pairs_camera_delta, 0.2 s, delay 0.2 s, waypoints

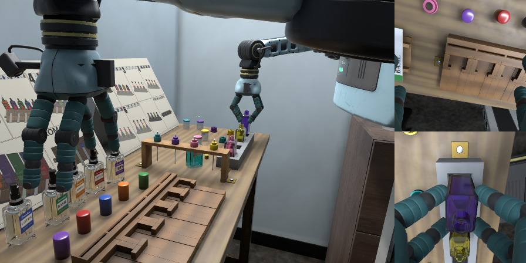R 165 -46 987, -4 96 26, 95 12 -30, 22, tips 19 -18 130, 19 20 131, -19 17 130, -19 -16 130. L -151 32 373, -4 96 27, 13 -26 96, 112, tips 19 66 131, 19 -66 131, -19 -66 131, -19 66 131. Base. Camera 301, 4 -96 -27

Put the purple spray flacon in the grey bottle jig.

R: position x=-2 y=+10 z=+1 grip=-14 thumb thumb_x=-1 thumb_y=+14 thumb_z=-6 index index_x=+0 index_y=-24 index_z=-10 middle middle_x=+0 middle_y=-20 middle_z=-9 ring ring_x=+0 ring_y=+19 ring_z=-9 | L: position x=+0 y=+0 z=+0 rotation rx=+0.0 ry=+0.0 rz=+0.1 | base forward=+0 left=-1 turn_left=+0.1
